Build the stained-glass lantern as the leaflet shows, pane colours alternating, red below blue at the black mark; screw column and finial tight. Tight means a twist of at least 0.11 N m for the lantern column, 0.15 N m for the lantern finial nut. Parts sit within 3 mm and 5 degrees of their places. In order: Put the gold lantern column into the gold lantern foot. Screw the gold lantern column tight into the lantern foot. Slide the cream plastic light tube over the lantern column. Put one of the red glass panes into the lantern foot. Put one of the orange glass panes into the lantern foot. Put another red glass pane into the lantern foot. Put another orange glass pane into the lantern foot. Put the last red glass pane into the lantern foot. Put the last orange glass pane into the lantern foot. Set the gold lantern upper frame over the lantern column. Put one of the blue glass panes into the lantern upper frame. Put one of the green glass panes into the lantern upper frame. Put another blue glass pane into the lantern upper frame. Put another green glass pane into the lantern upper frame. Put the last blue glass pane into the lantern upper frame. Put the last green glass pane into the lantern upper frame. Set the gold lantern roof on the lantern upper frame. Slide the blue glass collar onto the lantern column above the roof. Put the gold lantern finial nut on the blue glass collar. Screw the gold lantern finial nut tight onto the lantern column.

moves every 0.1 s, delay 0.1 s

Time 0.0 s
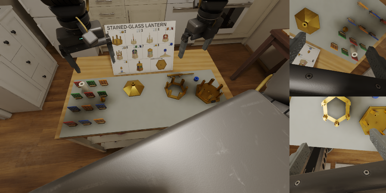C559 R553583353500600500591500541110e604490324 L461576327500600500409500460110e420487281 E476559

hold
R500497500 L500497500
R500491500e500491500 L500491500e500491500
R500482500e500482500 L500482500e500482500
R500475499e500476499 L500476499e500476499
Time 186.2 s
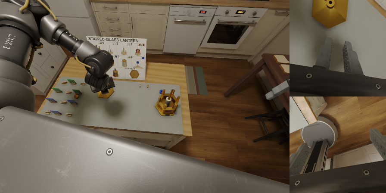C559 R617583295500600500597500474110e638489240 L440646351480590539589500546021e411545346 E515559

L444514500500471500500
L444514499500471500500
L444514498500472500500
L444514496499473499500
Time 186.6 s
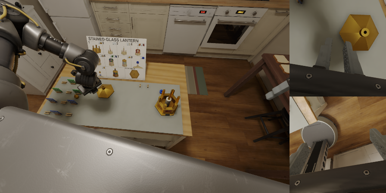C559 R617583295500600500597500474110e638489240 L417652351467591526562500578021e394549339 E515559

L445515495499475499500e459511473
L446516495500476499500e462516470
L447517494500478500500e466517471
L452517493500481500500e472517473
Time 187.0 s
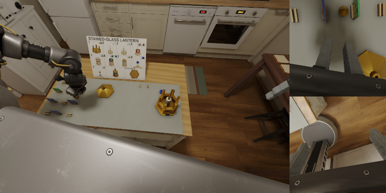C559 R617583295500600500597500474110e638489240 L394659350461591512530500595021e378554327 E515559

L458517493500485500500e479513478
L471514495501489500500e486509485
L483510497501494500500e493508491
L494506499500497500500e497506496
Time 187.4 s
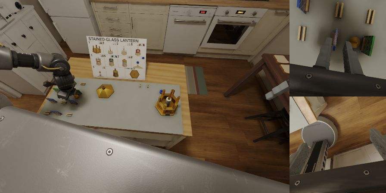C559 R617583295500600500597500474110e638489240 L379665347459591505511500599021e372559320 E515559

hold
hold
hold
hold
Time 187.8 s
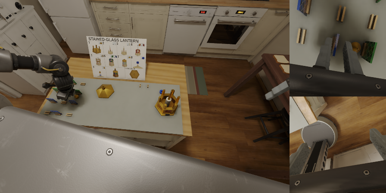C559 R617583295500600500597500474110e638490240 L378667347459591504509500600021e372560320 E515559

L501509499
L502517499500501500500
L501522499
L500520500e503515500
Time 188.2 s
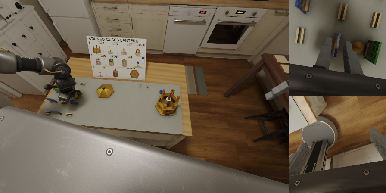C559 R617583295500600500597500474110e638489240 L379672347459591504510500600021e373563321 E515559

L500515500
L500508500
L501503500
hold
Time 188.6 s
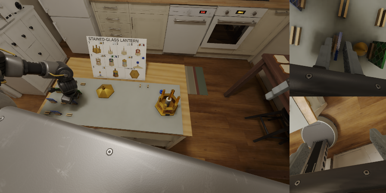C559 R617583295500600500597500474110e638489240 L379677347459591504510500599021e374567321 E515559

hold
L500500500500500500478
hold
hold
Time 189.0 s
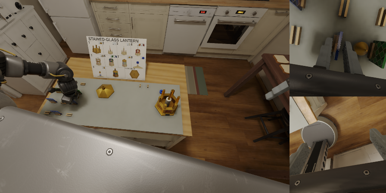C559 R617583295500600500597500474110e638489240 L379677347459591504510500599006e374567321 E515559

hold
hold
hold
L500490500
L501480500500501500500
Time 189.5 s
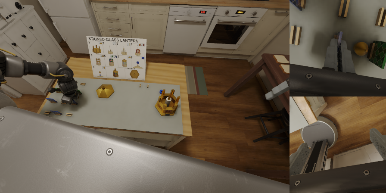C559 R617583295500600500597500474110e638489240 L379676347459591504510500599004e374566321 E515559

L510473499501505500500
L521471498500511500500
L535472498500517500500
L545475497500522500500
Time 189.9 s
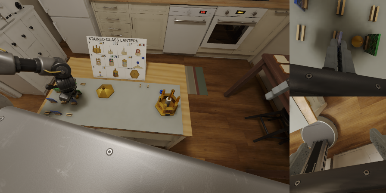C559 R617583295500600500597500474110e638489241 L387664346461591510524499597004e372561320 E515559

L552479497500525500500e519494520
L555481497500527500500e530488529
L555483496499528500500e534488531
L555484496499529500500e540487531
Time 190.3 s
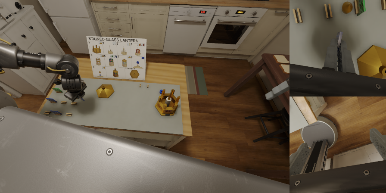C559 R617583295500600500597500474110e638489240 L406656345466591523554499584004e383557330 E515559

L556485495500531500500e545487531
L556486495500532500500e549485531
L557487495500533500500e549488526
L557488495500534500500e548488522
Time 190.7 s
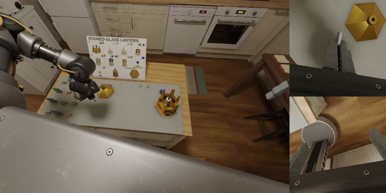C559 R617582295500600500597500474110e638489240 L429649343479591535586500552004e402550343 E515559

L558488494500535500500e548487518
L557490494500535500500
L557489494500534500500
L557490493500534500500
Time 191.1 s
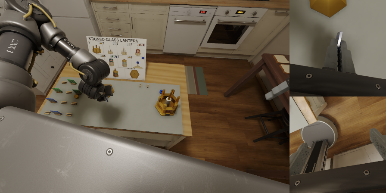C559 R617583295500600500597500474110e638489240 L453646341498591541600500504004e419548349 E515559

L557491492500534499500
L558492492499535499500e508502502
L557492492500535499500e506504500
L558491492500535499500e505510501
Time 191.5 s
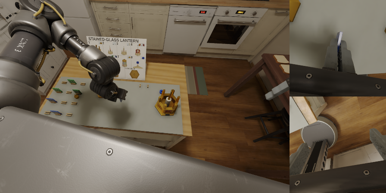C559 R617583295500600500597500474110e638489240 L477642337517591537590500456004e426549350 E515559

L558492492500533499500e508514500
L558493491500532499500e513511503
L558494491500531499500e520508502
L557496491499530500500e525507502
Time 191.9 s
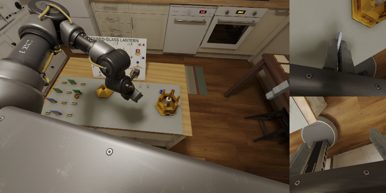C559 R617583295500600500597500474110e638490240 L501639333533591525560500420004e433553351 E515559

L557496492499529500500e530504501
L558497492500527499500e535503500
L556500492500524499500
L553502493500522499500
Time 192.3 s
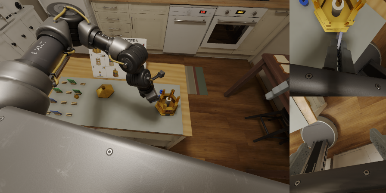C559 R617583295500600500597500474110e638489240 L524638330540591509523500403004e448555351 E515559

L543506495500517500500
L532508497500512500500
L517510499500506499500
L505511500500502499500
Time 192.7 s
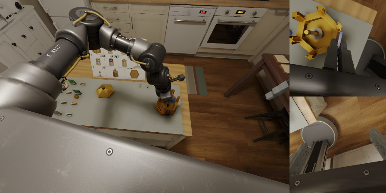C559 R617583295500600500597500474110e637489240 L541641328541591500500500400004e458558349 E515559

L499507500
hold
L499500500
hold
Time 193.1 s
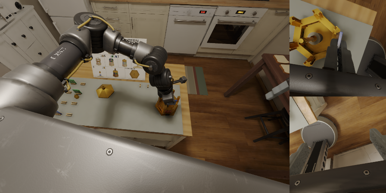C559 R617583295500600500597500474110e638489240 L541643328541591500500500400004e458560349 E515559

hold
hold
L499501501
L500503501
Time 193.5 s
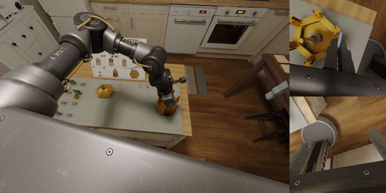C559 R617583295500600500597500474110e638489240 L541643328541591500500500400004e458560349 E515559

L500505500
L500506499
L500506500
L500505500
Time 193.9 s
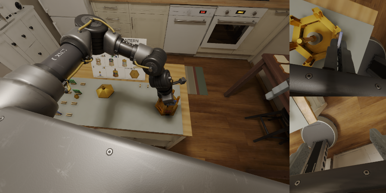C559 R617583295500600500597500474110e638489240 L541645328541591500500500400004e458562349 E515559

L499502500
hold
hold
hold
L500509500
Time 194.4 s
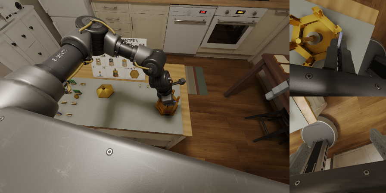C559 R617583295500600500597500474110e638489240 L541646328541591500500500400004e458562349 E515559

L500519500
L500524499
L500523500
L500517500
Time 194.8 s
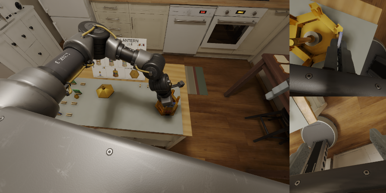C559 R617583295500600500597500474110e638489240 L541653328541591500500500400004e458569348 E515559

L500510500
hold
L499501500500500500515
L500500500500500500511
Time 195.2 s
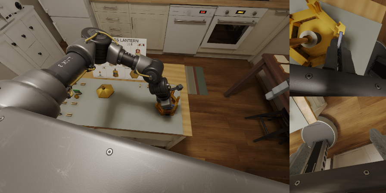C559 R617583295500600500597500474110e638489240 L541657328541591500500500400004e458571347 E515559

L500500500
hold
hold
hold
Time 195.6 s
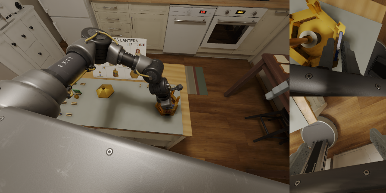C559 R617583295500600500597500474110e638489240 L541657328541591500500500400015e458571347 E515559

hold
L500490500
L499482500
L494481502
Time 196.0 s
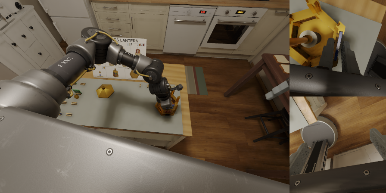C559 R617583295500600500597500474110e638489240 L541655328541591500500500400015e458568348 E515559

L486486503
L472490507
L459494510500501500507e461490505
L450497513
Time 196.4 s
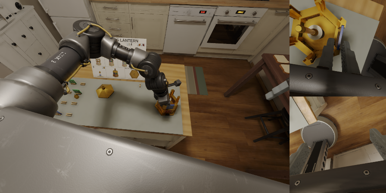C559 R617583295500600500597500474110e637489240 L533649330541591500500500400015e447564350 E515559

L447499513
L445501513500501500500
L445502513
L445502513
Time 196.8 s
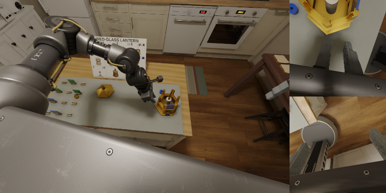C559 R617583295500600500597500474110e638489240 L512649336541591500499500400022e424562349 E515559

L445503513499501501500e446494486
L444504513e448493483
L445504513500501500500e449493480
L446504513500502500500
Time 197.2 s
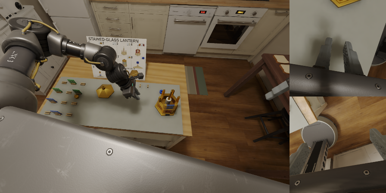C559 R617583295500600500597500474110e638490240 L489651341541591499498500400022e402560342 E515559

L446503514
L446504514
L445505513500501500500
L446505513
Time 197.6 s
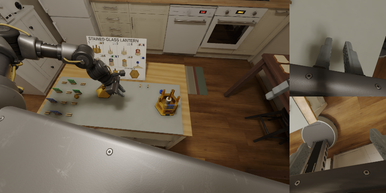C559 R617583295500600500597500474110e638489240 L466652347541591498496500400022e384558331 E515559

L445506514500501501500
L445506514500501501500e475494477
L446506513500501500500e480494481
L446506513500501500500
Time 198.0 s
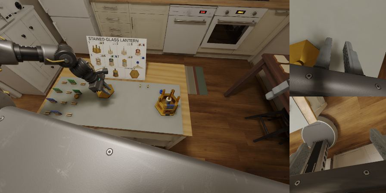C559 R617583295500600500597500474110e638489240 L443654353541591497494500400022e373557321 E515559

L446507513
L446507514500501501500
L445507513
L446508513500501500500
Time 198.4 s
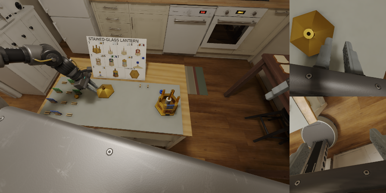C559 R617583295500600500597500474110e638490240 L421657358541591497492500400022e368556316 E515559

L446509513500501500500
L446510513
L447510514500501501500
L452511513
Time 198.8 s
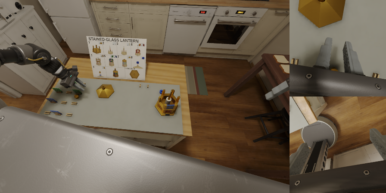C559 R617583295500600500597500474110e638490240 L398661364541591496491500400022e368558316 E515559

L457512511
L470512507
L482510504
L493506502
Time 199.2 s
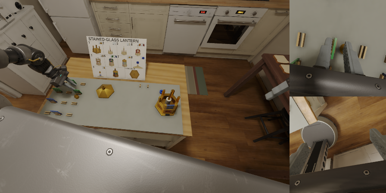C559 R617583295500600500597500474110e638489240 L383666368541591496491499400022e372563320 E515559

L498502501501501500500
hold
L500500499500500500500
hold
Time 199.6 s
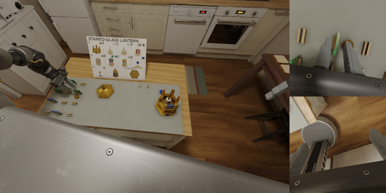C559 R617583295500600500597500474110e638490240 L382667368541591496490500401022e373564320 E515559

L501504500
L501513500
L501519500
L500521500
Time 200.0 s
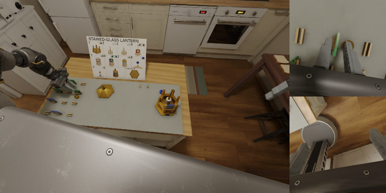C559 R617583295500600500597500474110e638490240 L382671368541591496490500401022e374567322 E515559

L500518500
L500512500
L500505500
hold
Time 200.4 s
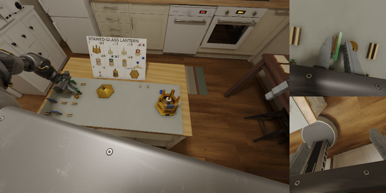C559 R617583295500600500597500474110e638489240 L382677368541591496490500401022e377571322 E515559

L500500500
L500500500500499500478
hold
hold
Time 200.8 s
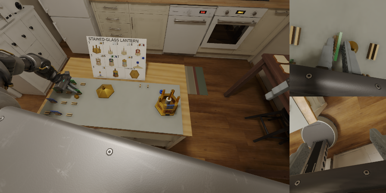C559 R617583295500600500597500474110e638490240 L382677368541591496491500400004e377571322 E515559

hold
hold
hold
L500490500
L502480500
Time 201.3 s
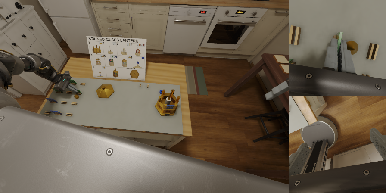C559 R617583295500600500597500474110e638489240 L382676368541591496491500400004e376570322 E515559

L511473497500498500500
L522472494500496500500
L536473490500495500500
L546476488500493500500
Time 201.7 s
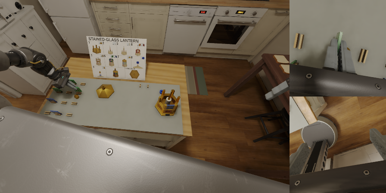C559 R617583295500600500597500474110e638489240 L390665366540592498496500400004e368561316 E515559

L552479486500492500500e485486484
L554481486500491499500e490489489
L554483486500490499500
L554484487499490499500
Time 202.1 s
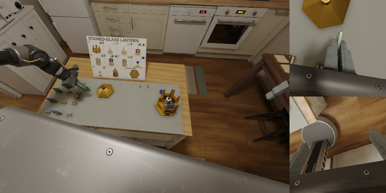C559 R617583295500600500597500474110e638489240 L412656360540592504509500400004e364556311 E515559

L554487487499490499500
L555487487500489499500
L555488486500488500500
L555488487500488500500
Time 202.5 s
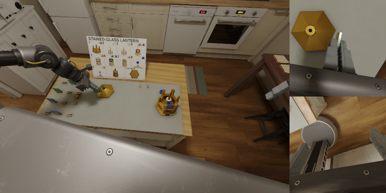C559 R617583295500600500597500474110e638489240 L435651355539592510525500403004e366556314 E515559

L555488487500489500500e520499525
L555489487500489499500
L555490488500488499500
L555491487500487500500
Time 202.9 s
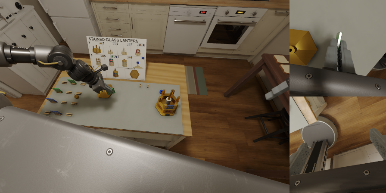C559 R617583295500600500597500474110e638490240 L457647349537591516540500408004e376557325 E515559

L555490487500487500500e550499540
L555490488500488500500e558496541
L556491488500488500500e569494540
L556492488500488500500e578493535
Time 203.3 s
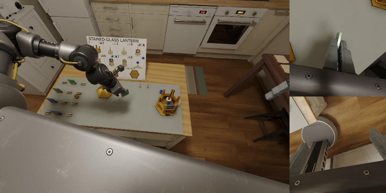C559 R617583295500600500597500474110e638489240 L480643344534591523556500417004e400556341 E515559

L555493488500488500500e583489530
L555493489500488500500e586489522
L556493489500488500500e589487514
L555493489500488500500
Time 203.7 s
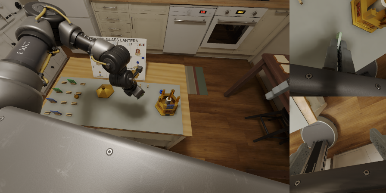C559 R617583295500600500597500474110e638489240 L506640339529591529570500429004e435552351 E515559

L555494489500489500500
L556494490500489500500
L555496491500490500500e569493486
L556498491500491500500e568487480
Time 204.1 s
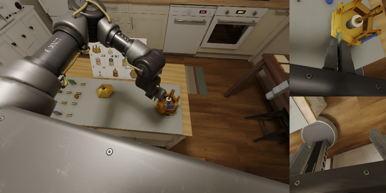C559 R617583295500600500597500474110e638489240 L526638335525591532579500439004e467548348 E515559

L556500494500491500500e560490477
L553501497500492500500e552498477
L543505501500494499500e536505482
L531509505500496499500e524510488
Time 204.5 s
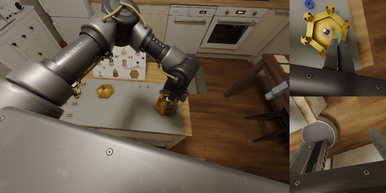C559 R617583295500600500597500474110e637489241 L548639334521592535586500449004e488547339 E515559

L516511506e510513495
L504510503e500515500
L499507501
hold
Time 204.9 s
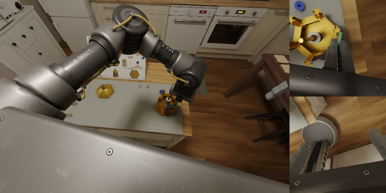C559 R617583295500600500597500474110e638489240 L552643335521591535587499450004e491552337 E515559

hold
hold
hold
L499501500
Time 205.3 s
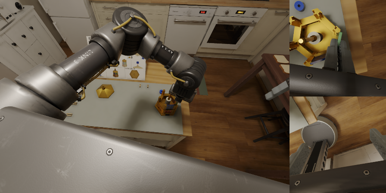C559 R617583295500600500597500474110e638490240 L552643335521591535587500450004e491552337 E515559

L499503500
L500505499
L500506499
L500506500
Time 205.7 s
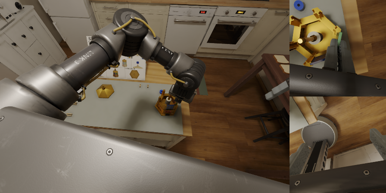C559 R617583295500600500597500474110e638490240 L552645335521591535587500450004e491553337 E515559

L500504500
hold
hold
hold
L500509499
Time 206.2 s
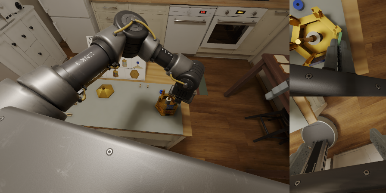C559 R617583295500600500597500474110e638490240 L552646335521591535587500450004e491554337 E515559

L500519499
L500525500
L500523500
L500517500
